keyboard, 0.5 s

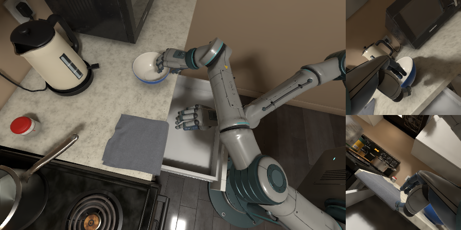R 60 535 184, -74 67 -4, -67 -74 -2, 30, tips 15 25 122, 21 70 123, 4 70 123, -12 71 119, -28 73 108. L 6 503 417, -23 96 12, 88 26 -40, 30, tips 15 -25 122, 21 -70 123, 4 -70 123, -12 -70 120, -27 -72 108. Camera 1480, 4 92 39, 100 -5 0

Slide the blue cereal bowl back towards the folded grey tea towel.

L> f2
